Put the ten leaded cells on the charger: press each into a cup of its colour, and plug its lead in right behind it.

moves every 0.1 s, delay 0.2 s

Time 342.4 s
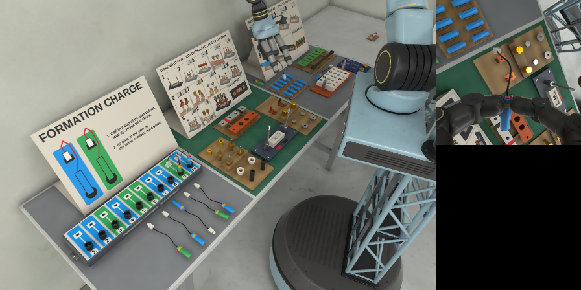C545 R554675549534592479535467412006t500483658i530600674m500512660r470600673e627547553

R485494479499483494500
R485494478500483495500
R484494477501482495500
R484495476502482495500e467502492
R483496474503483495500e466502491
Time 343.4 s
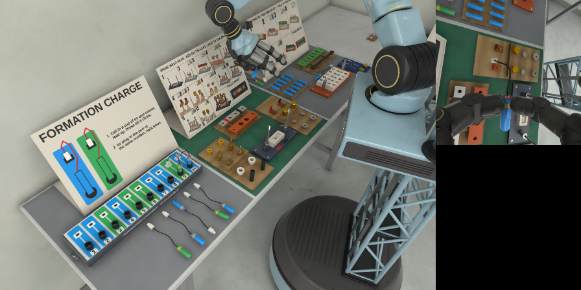C545 R538670524554583514575460448006t500483658i530600674m500512660r470600673e592548545

R482499471508484497500
R482499471508484498500
R481499471509484499500
R481499470509484499500e463502472
R479499469510484499500e463505471
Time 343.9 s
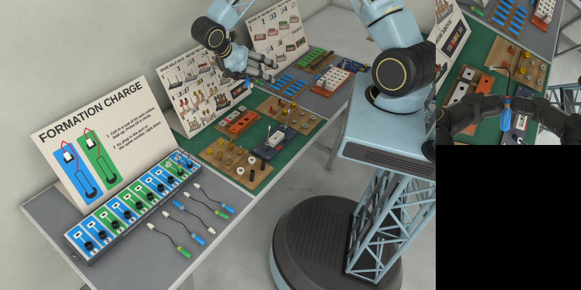C545 R527670510549577541586462467006t500483658i530600674m500512660r470600673e572548532

R478500469510484500500e464505468
R479500468510485501500e465505466
R480500467511485502500e466505464
R479501467511485502500t500503499m500494497r500500501e467507462
R478501466511485503500e468509461
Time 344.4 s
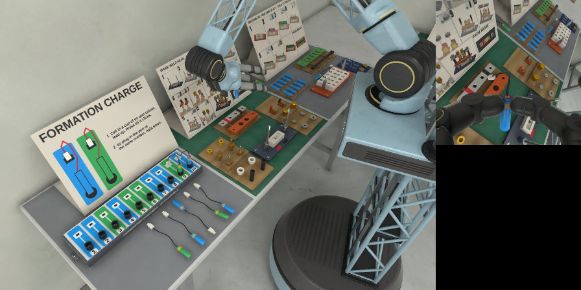C545 R516669494534566567593466486006t500483658i530600674m500512660r470600673e552551515

R477501466511485504500e470509461
R477502467511485504500e472510460
R476501466511485505500e474511459
R475500465510485506500e477511459
R475501463510486507500e478512457
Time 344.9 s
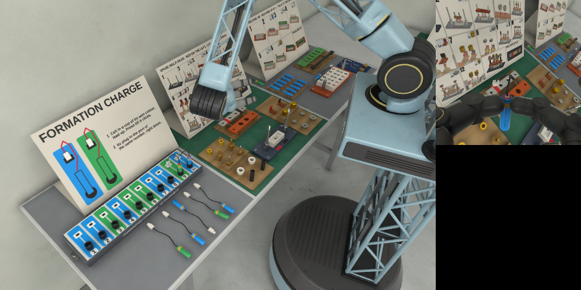C545 R502670476509552585596473506006t500483658i530600674m500512660r470600674e536557494

R475503463510486507500e478515456
R473506462510486507500e479518455
R473508462510486508500e481520455
R472509463510486509500e483522455
R472508463510486510500e485522456
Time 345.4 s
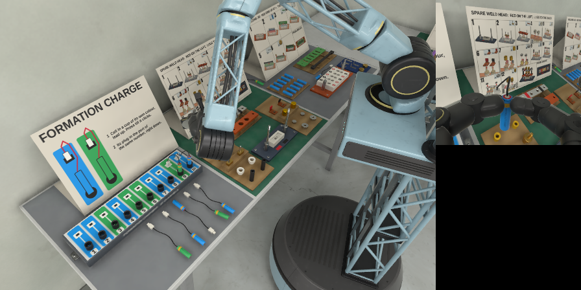C545 R487671456481535592595482526006t500483658i530600674m500512660r470600674e525565471

R471510463509486511500e486524457
R472514463509487511500e487527457
R472518464509487512500e489531456
R474524467508488512500e492532452
R479534477506491510500e497529446
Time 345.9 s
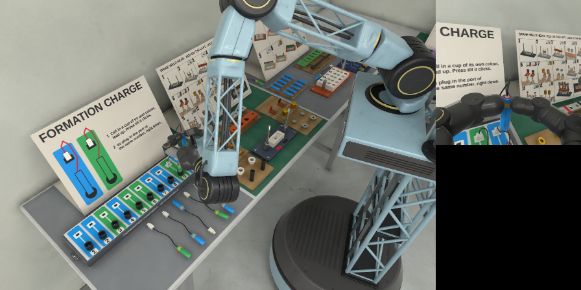C545 R471677436455513589589493546006t500483658i530600674m500512660r470600674e517579447

R485541486504494507500e502526442
R491536494503496504500e504520452
R495525498501498502500e505512468
R498512501e503505485
R500504501e501500496
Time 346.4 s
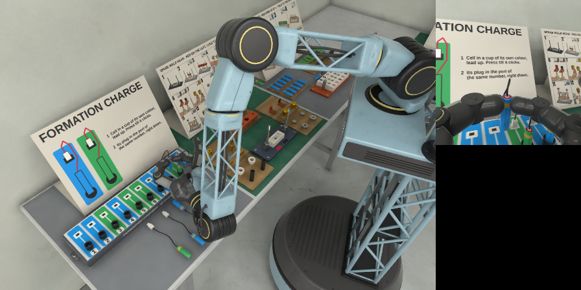C545 R463694429446499584584500554006t500483658i530600674m500512660r470600674e518592422

hold
hold
hold
hold
hold
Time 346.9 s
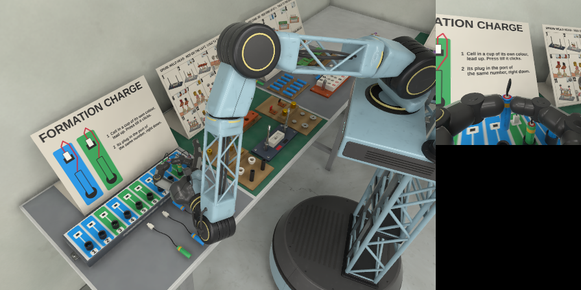C545 R463695429446500584584500554006t500483658i530600674m500512660r470600674e518592421

hold
hold
R500503501500499500500e502501495
R499506501e503501489
R499510500501498499500e505503483
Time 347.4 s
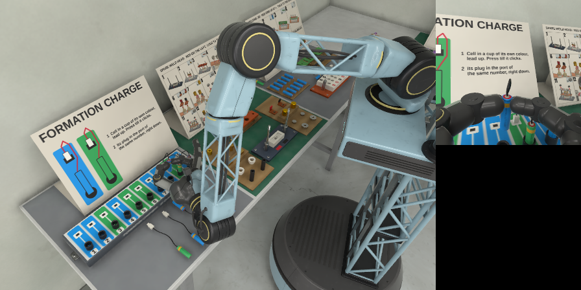C545 R463696429446500584584500554006t500483658i530600674m500512660r470600674e518592420

R498513500501498498500e506504479
R499514501501498498500e505506481
R499511500e504505485
R500510500e504505488
R500508500e504503489
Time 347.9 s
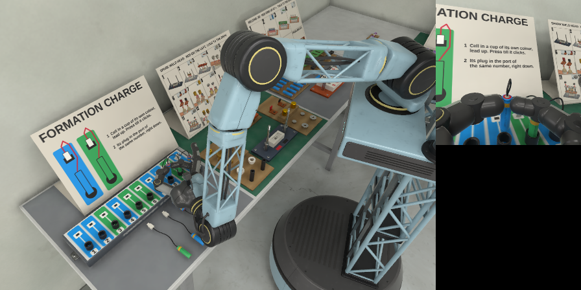C545 R462702429443500582582497557006t500483658i530600674m500512660r470600674e521595411

R501505500e504501489
R501503500e504500490
R500501501e503499494
hold
R500499500
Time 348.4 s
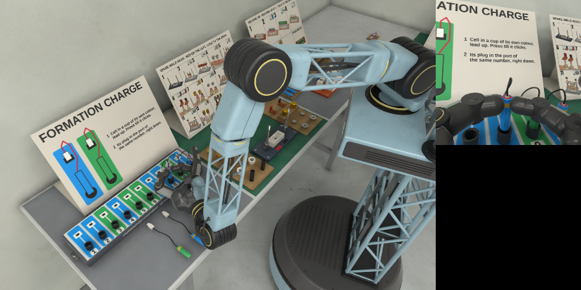C545 R462705429443500582582497557006t500483658i530600674m500512660r470600674e522596405

hold
hold
R501501500
R501502499
R501504499
R501505500500501500500
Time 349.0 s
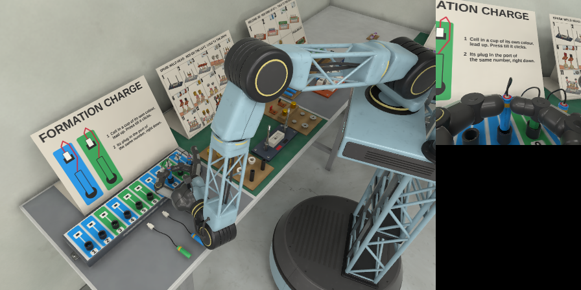C545 R463705429443500582582497557006t500483658i530600674m500512660r470600674e523596405

R500506500500505500500
R499505500500508500500e500510494
R499504500500506499500e502507493
R500501500
R501500501500501500500
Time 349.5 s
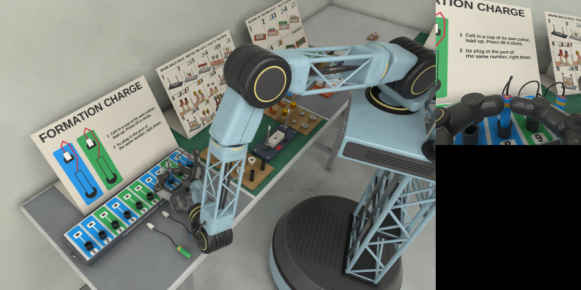C545 R463707429450500586586497550006t500483658i530600674m500512660r470600674e523600403

hold
hold
Rt500504498i500502499m500493496r500501499
Rt500508496i500503498m500487492r500503498
Rt500513493i500501499m500480487r500501499
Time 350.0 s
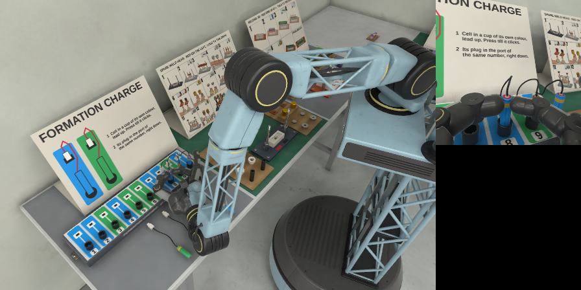C545 R463708429451500587587497549006t500483658i530600674m500512660r470600674e523600403

Ri500498501m500480486r500498501
R500501500t500514492i500495503m500479486r500495502
R500503500i500495503r500495502
R500504500i500496502r500496502
R500505500r500497501
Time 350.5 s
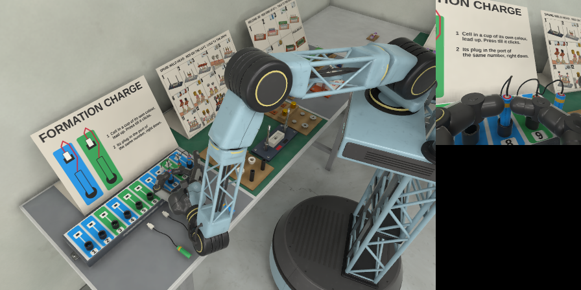C545 R463708429451500587587497549005t500483658i530598675m500512660r470598675e523601403

R500505500
R500506500
R501506500
R500505500
R500504500
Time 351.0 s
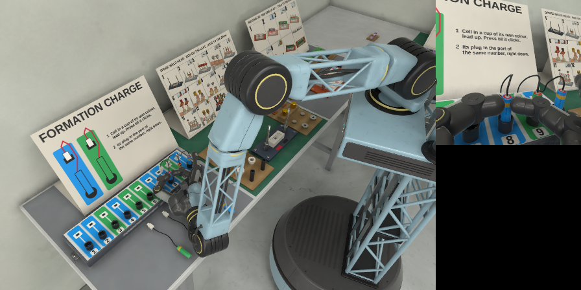C545 R463710429451500587587497549005t500483658i530595676m500512660r470594676e523602402

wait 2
R500503500
R500501500
R501500500
R501499500
hold
